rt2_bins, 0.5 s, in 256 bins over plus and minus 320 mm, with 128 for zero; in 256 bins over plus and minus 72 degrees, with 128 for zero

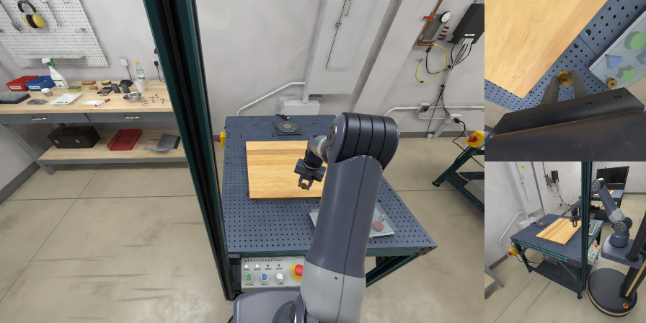R 557 -120 137, 0 1 -100, -49 -87 -1, 27. Base. Head 0 43. Camera 25 152 776, 73 0 -68, 0 -100 0

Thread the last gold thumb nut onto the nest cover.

0 128 128 128 128 128 128 255 137 118 132 128 128
